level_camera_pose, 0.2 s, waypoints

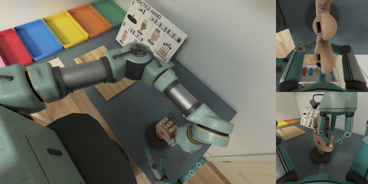R 180 527 32, 16 0 99, 85 50 -14, 142, tips 0 -109 127, 96 55 129, -96 55 129. L 226 552 73, 0 100 0, 32 0 95, 17, tips 0 17 146, 14 -8 146, -15 -9 145. Base. Camera 690, 10 88 46, 99 -11 0
R545632258516500599585550486142t500500500i500500500m500500500 L556638268500600500532500595017t500500500i500500500m500500500 B500500500

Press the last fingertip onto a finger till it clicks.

R545632258516500599586550486142 L557638268500600500532500595022t500502500i503498500m499499501
